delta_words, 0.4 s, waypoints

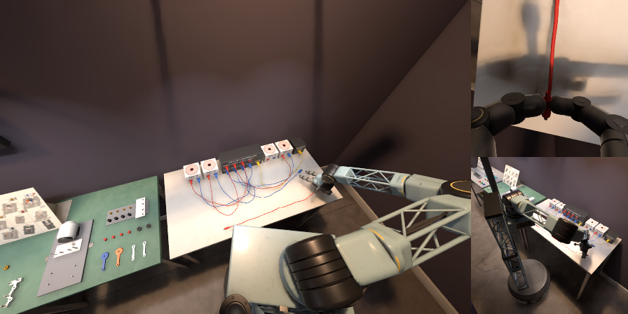R 586 1047 525, 17 97 17, -63 -3 77, 3, tips 0 -17 156, 30 132 149, 0 10 159, -30 126 156. Base. Head 6 53. Camera 1994, 0 80 61, 100 0 0

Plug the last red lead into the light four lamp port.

R left 92 up 30 away 76 tipnear 1 ccw 29 tipleft 2 close 3t500516491i500500500m500475482r500500500 B500500500
